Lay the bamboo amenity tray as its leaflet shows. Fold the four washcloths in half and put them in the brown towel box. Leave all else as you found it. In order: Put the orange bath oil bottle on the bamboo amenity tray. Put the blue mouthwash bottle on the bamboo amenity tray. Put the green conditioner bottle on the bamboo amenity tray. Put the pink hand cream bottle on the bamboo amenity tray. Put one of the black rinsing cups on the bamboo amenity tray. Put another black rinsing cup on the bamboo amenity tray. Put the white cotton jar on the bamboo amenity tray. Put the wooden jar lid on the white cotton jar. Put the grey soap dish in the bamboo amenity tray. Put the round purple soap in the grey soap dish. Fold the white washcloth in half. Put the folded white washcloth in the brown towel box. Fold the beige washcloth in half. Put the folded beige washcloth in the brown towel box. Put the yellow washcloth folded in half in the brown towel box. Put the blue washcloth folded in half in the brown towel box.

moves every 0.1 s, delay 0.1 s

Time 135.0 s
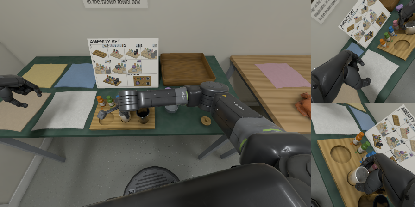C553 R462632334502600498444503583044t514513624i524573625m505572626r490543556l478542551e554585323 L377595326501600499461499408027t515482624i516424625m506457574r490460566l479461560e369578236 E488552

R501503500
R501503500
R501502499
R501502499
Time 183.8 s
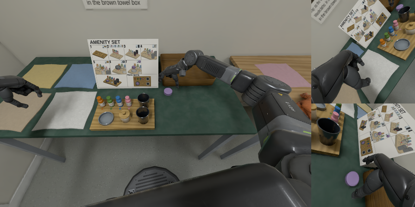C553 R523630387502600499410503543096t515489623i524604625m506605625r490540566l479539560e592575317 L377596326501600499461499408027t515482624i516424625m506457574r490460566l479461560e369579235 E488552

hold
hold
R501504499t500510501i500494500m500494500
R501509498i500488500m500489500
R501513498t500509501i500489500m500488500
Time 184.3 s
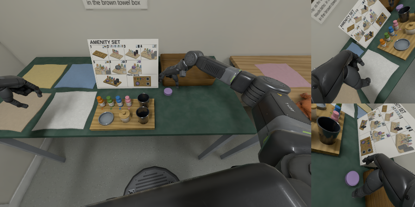C553 R523631387502600499410503543092t515494624i524600625m506602625r490540566l479539560e592575317 L377596326501600499461499408027t515482624i516424625m506457574r490460566l479461560e368579235 E488552

R501515498t499505500i500495500m500495500
R501516499t500504500i500498500
R501517499t500502500m500499500
R502515499e499504499
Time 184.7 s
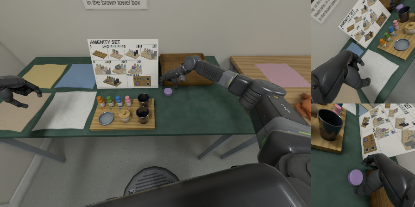C553 R523637386502600499410503543076t515501624i524592625m506594625r490540566l479539560e591578317 L377596326501600499461499408027t515482624i516424625m506457574r490460566l479461560e368579235 E488552

R502513499
R501510499
R501509499
R500507499
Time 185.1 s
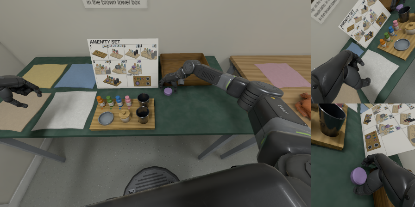C553 R523643386502600499410503543075t515502624i524591625m506592625r490540566l479539560e590580316 L377595326501600499461499408027t515482624i516424625m506457574r490460566l479461560e368578235 E488552

R500504499
R500501499
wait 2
Rt500506500i500494500m500495500
hold
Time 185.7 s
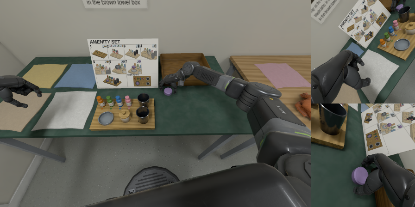C553 R523644386502600499410503543075t515501624i524591625m506592625r490540566l479539560e589580316 L377595326501600499461499408027t515482624i516424625m506457574r490460566l479461560e368578235 E488552

Rt500506500i500494500m500495500
Rt500505500i500494500m500495500
Rt500505500i500494500m500495500
Rt500505500i500495500m500495500
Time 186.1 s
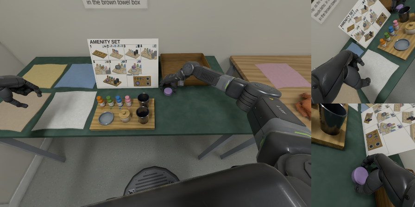C553 R523644386502600499410503543062t515508624i524584625m506586625r490540566l479539560e589580316 L377595326501600499461499408027t515482624i516424625m506457574r490460566l479461560e368578235 E488552

Rt500505500i500495500m500495500
Ri500495500m500495500
Rt500499500i500500501m500495500
Ri500501500m500495500
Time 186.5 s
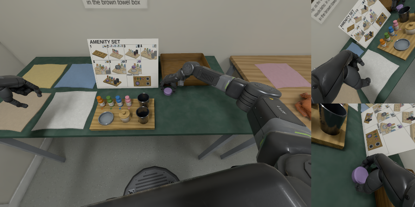C553 R523644386502600499410503543052t515512624i524579625m506580625r490540566l479539560e589580316 L377595326501600499461499408027t515482624i516424625m506457574r490460566l479461560e368578235 E488552

Rt500504500i500498500m500499500
Rt500512499i499494499m500497499r500500498l500500498
Rt501519498i499491499m500495498r500500497l501500497
Rt501519498m500493498
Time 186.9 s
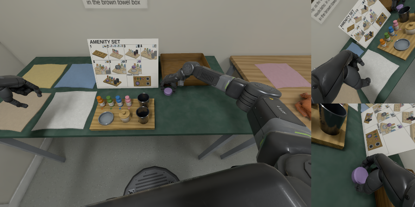C553 R523644386502600499410503543051t515512624i524578626m506578625r490540566l479539559e589580316 L377595326501600499461499408027t515482624i516424625m506457574r490460566l479461560e368578235 E488552

Rt501519498i499490499m500491498r500500497l501501497
Rr500500497
Rl500500498
Rt501518497r500500497l500500498
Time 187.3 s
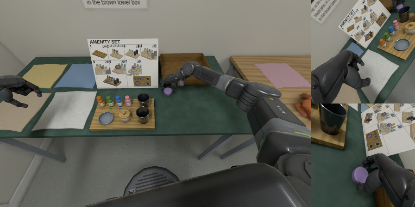C553 R523644386502600499410503543049t515514624i524578626m506578625r490540562l479540556e589580316 L377595326501600499461499408027t515482624i516424625m506457574r490460566l479461560e368578235 E488552

hold
Rr500500497l500501498
R500496500
R500491500
R500484500r499501499l500501498
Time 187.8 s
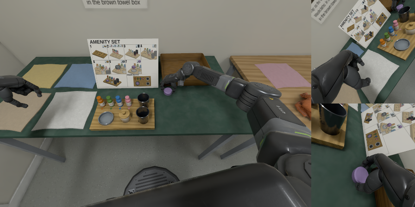C553 R523644386502600499410503543049t515514624i524578626m506578625r491540558l479540553e589580316 L377595326501600499461499408027t515482624i516424625m506457574r490460566l479461560e368578235 E488552

R501480500
R501474500
R501469499r500501499
R497465496500501500500
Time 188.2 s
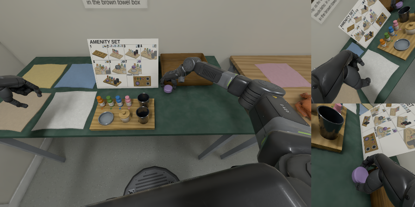C553 R523637386502600499410503543049t515514624i524578626m506578625r490541557l478541551e591577317 L377595326501600499461499408027t515482624i516424625m506457574r490460566l479461560e368578235 E488552

R491464492e505482503
R483466487500501500500r500502499
R477470483
R472476478500502500500
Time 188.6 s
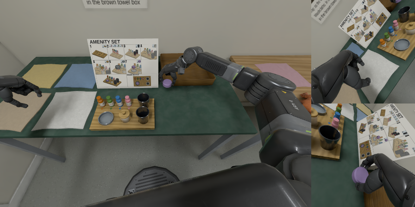C553 R519623384503600499410503544049t515514624i524578626m506578625r490542556l478541551e593571318 L377595326501600499461499408027t515482624i516424625m506457574r490460566l479461560e368578235 E488552

R470480475
R469487474500502501500
R467493475500502501500
R466496476500502500500
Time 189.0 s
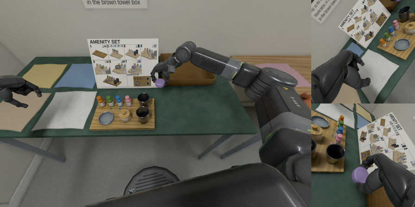C553 R507615375502600500411502546049t515514624i524578626m506578625r490543556l478541551e591568319 L377595326501600499461499408027t515482624i516424625m506457574r490460566l479461560e369578235 E488552

R465496477500502500500e482497509
R464496477500503500500
R463497476
R464497476500502501500
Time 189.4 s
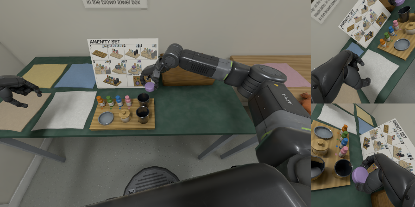C553 R491614364502600499413502549049t515514624i524578626m506578625r490543556l478541551e582568323 L377595326501600499461499408027t515482624i516424625m506457574r490460566l479461560e369578235 E488552

R465497476500502501500
R465498476500503500500
R465498475500503500500
R464497475501503500500
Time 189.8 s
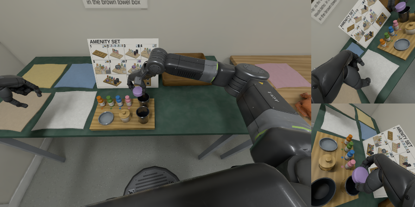C553 R476614355502600499415502552049t515514624i524578626m506578625r490543556l478541551e571569326 L377595326501600499461499408027t515482624i516424625m506457574r490460566l479461560e369578235 E488552

R463497476e465499505
R463498477500502500500e463498504
R464498478500503500500e463499502
R465499478500503501500e463502500
